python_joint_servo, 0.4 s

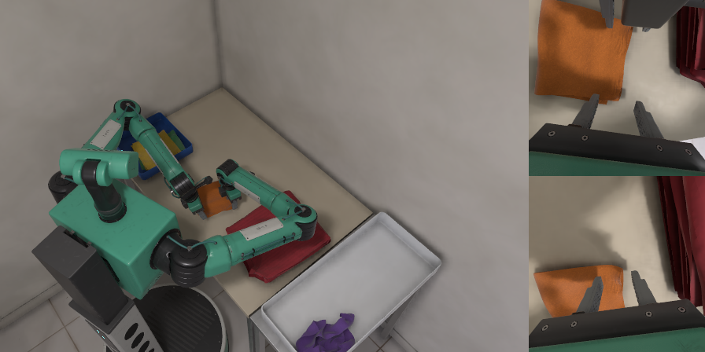R joints 77 31 -95 110 -105 83 110, 501 -79 40, 1 0 -100, -50 -87 0, 47. L joints 87 20 -109 127 -119 73 -102, 393 -6 55, 19 -14 -97, -58 -81 0, 58. Torso joints 640. Base. Camera -300 -748 1543, 52 33 -79, 53 -85 0
right.servo_j([1.344, 0.536, -1.651, 1.915, -1.832, 1.453, 1.925])
right.gripper.move(0.047)
left.servo_j([1.511, 0.343, -1.896, 2.221, -2.076, 1.277, -1.781])
left.gripper.move(0.058)
torso.move(0.640)
base.move(0.000, 0.000, 0.000)

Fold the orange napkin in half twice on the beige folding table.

right.servo_j([1.341, 0.536, -1.653, 1.916, -1.836, 1.451, 1.927])
left.servo_j([1.514, 0.346, -1.894, 2.223, -2.070, 1.278, -1.784])
left.gripper.move(0.063)
